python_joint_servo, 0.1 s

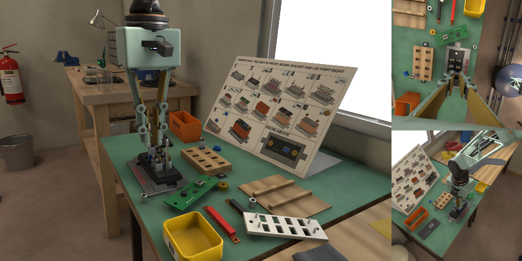R joints 13 44 100 0 36 -103, 808 -178 101, 0 0 -100, -100 0 0, 15. Torso joints 155. Camera 620 -736 325, 46 82 -34, 88 -48 2
arm.servo_j([0.225, 0.776, 1.743, -0.002, 0.623, -1.792])
arm.gripper.move(0.015)
torso.move(0.155)

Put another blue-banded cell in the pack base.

arm.servo_j([0.225, 0.778, 1.744, -0.002, 0.620, -1.792])
arm.gripper.move(0.008)
